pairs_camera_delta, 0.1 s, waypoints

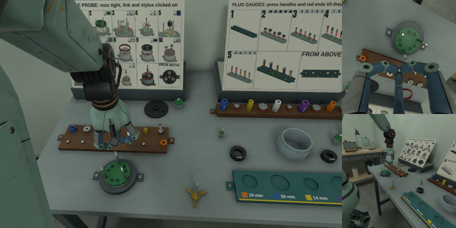R -144 76 604, 2 69 73, -98 -13 15, 6, tips 0 -11 131, 10 5 131, -10 5 131. Base. Camera 1467, -2 -69 -72

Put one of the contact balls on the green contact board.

position x=-3 y=+7 z=-30 rotation rx=+0.1 ry=+8.4 rz=+8.5 grip=-6 thumb thumb_x=+0 thumb_y=+6 thumb_z=-4 index index_x=-9 index_y=-5 index_z=-7 middle middle_x=+10 middle_y=-6 middle_z=-8 | base forward=+0 left=+0 turn_left=+0.0
